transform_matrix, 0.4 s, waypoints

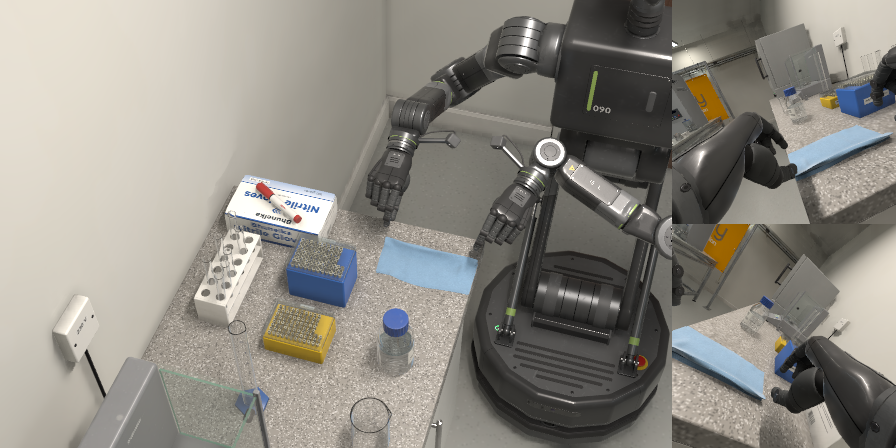R 352 -414 72, 53 -1 -85, 85 -3 53, 14, tips 15 27 124, 15 67 126, 7 43 74, -10 40 66, -21 39 59. L 356 -221 67, 48 -39 -79, -85 3 -53, 15, tips 15 -26 125, 15 -68 126, 7 -43 74, -10 -40 66, -21 -39 60. Camera 1657 -26 1650, -61 -24 -76, -32 95 -4
right matrix: 0.029 0.846 0.532 0.352 1.000 -0.027 -0.011 -0.414 0.005 0.532 -0.847 0.072; gripper: 0.014; thumb: 0.015 0.027 0.124; index: 0.015 0.067 0.126; middle: 0.007 0.043 0.074; ring: -0.010 0.040 0.066; little: -0.021 0.039 0.059
left matrix: -0.228 -0.849 0.477 0.356 -0.921 0.028 -0.389 -0.221 0.317 -0.528 -0.788 0.067; gripper: 0.015; thumb: 0.015 -0.026 0.125; index: 0.015 -0.068 0.126; middle: 0.007 -0.043 0.074; ring: -0.010 -0.040 0.066; little: -0.021 -0.039 0.060

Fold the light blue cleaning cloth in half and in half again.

right matrix: 0.005 0.952 0.307 0.359 1.000 -0.004 -0.004 -0.420 -0.003 0.307 -0.952 0.103; thumb: 0.015 0.025 0.124; index: 0.015 0.068 0.126
left matrix: -0.167 -0.949 0.267 0.362 -0.923 0.056 -0.380 -0.216 0.346 -0.310 -0.886 0.096; index: 0.015 -0.067 0.126; middle: 0.006 -0.043 0.074
